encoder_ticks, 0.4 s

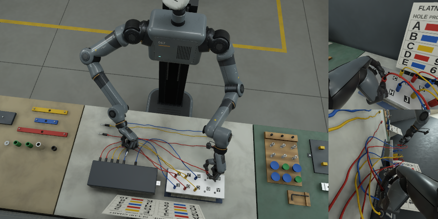R joints 16 62 -50 108 7 -15 -3, 588 -187 59, 70 -10 -70, 28 95 13, 2, tips 17 32 107, 25 55 109, 6 45 64, -14 43 56. L joints 21 32 -18 99 18 -65 82, 684 238 144, 33 -50 -80, -76 -64 9, 1, tips 16 -33 107, 25 -56 109, 6 -45 63, -14 -43 56. Torso joints 730. Base. Camera 965 22 1394, -44 -3 -90, -12 99 3
2229,2748,1476,3282,2128,1880,2015,2,17,32,107,25,55,109,6,45,64,-14,43,56,2291,2409,1847,3170,2253,1303,2987,1,16,-33,107,25,-56,109,6,-45,63,-14,-43,56,730,0,0,2048

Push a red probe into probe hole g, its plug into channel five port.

2400,2743,1306,3157,2231,2014,1962,0,19,41,103,24,47,104,6,45,64,-13,43,56,2294,2374,1879,3100,2284,1395,3002,0,18,-41,104,24,-47,104,6,-45,63,-13,-43,56,730,0,0,2048
